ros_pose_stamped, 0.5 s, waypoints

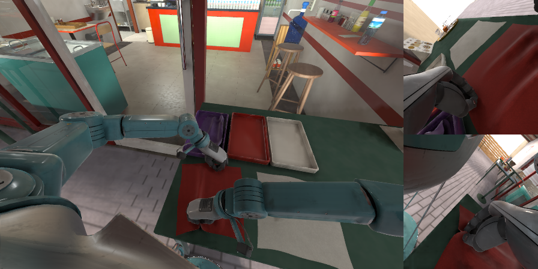R 255 101 14, 0 0 -100, -28 96 0, 0, tips 16 43 122, 21 57 124, 4 57 124. L 447 141 13, 0 0 -100, -28 96 0, 0, tips 15 -48 120, 21 -55 123, 4 -56 122. Base. Head 28 46. Camera 142 38 535, 61 33 -72, 47 -88 0
right_pose: {position: {x: 0.2552, y: 0.1009, z: 0.0139}, orientation: {x: -0.139, y: 0.990, z: -0.001, w: 0.000}}
right_gripper: {position: 0.0000}
right_thumb: {thumb_x: 0.0158, thumb_y: 0.0432, thumb_z: 0.1220}
right_index: {index_x: 0.0210, index_y: 0.0572, index_z: 0.1243}
right_middle: {middle_x: 0.0041, middle_y: 0.0573, middle_z: 0.1240}
left_pose: {position: {x: 0.4471, y: 0.1410, z: 0.0128}, orientation: {x: 0.139, y: -0.990, z: -0.002, w: 0.001}}
left_gripper: {position: 0.0000}
left_thumb: {thumb_x: 0.0154, thumb_y: -0.0477, thumb_z: 0.1195}
left_index: {index_x: 0.0206, index_y: -0.0552, index_z: 0.1231}
left_middle: {middle_x: 0.0041, middle_y: -0.0559, middle_z: 0.1220}
base: {forward: 0.0000, left: 0.0000, turn_left: 0.000}
head: {pan: 0.489, tilt: 0.804}

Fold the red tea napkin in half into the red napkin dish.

right_pose: {position: {x: 0.2553, y: 0.1003, z: 0.0120}, orientation: {x: -0.139, y: 0.990, z: -0.003, w: 0.000}}
right_thumb: {thumb_x: 0.0190, thumb_y: 0.0657, thumb_z: 0.1108}
right_index: {index_x: 0.0202, index_y: 0.0408, index_z: 0.1172}
right_middle: {middle_x: 0.0050, middle_y: 0.0495, middle_z: 0.1207}
left_pose: {position: {x: 0.4472, y: 0.1409, z: 0.0125}, orientation: {x: 0.139, y: -0.990, z: -0.002, w: 0.001}}
left_thumb: {thumb_x: 0.0166, thumb_y: -0.0498, thumb_z: 0.1205}
left_index: {index_x: 0.0208, index_y: -0.0500, index_z: 0.1230}
left_middle: {middle_x: 0.0041, middle_y: -0.0555, middle_z: 0.1240}
base: {forward: 0.0000, left: -0.0001, turn_left: 0.000}
